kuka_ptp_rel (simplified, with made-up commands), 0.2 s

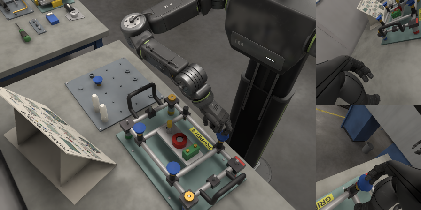R joints 69 30 -84 116 85 -59 -22, 353 45 173, 0 1 -100, -24 97 0, 49, tips 13 9 104, 20 70 105, 6 70 105, -8 34 55, -18 33 49. L joints 118 91 -122 82 124 -68 -66, 435 507 235, 0 0 -100, -64 77 0, 32, tips 12 -17 104, 20 -61 106, 5 -62 105, -8 -34 55, -18 -33 50. Torso joints 832. Base. Camera 891 315 943, -47 -46 -76, -71 70 1

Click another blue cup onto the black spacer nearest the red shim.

R: PTP_REL {A1 -0.83, A2 0.12, A3 -0.46, A4 -0.49, A5 -0.62, A6 0.54, A7 -0.74}
R: GRIP(48.3)
R: SET_little({little_x 0.7, little_y 0.1, little_z 1.2})
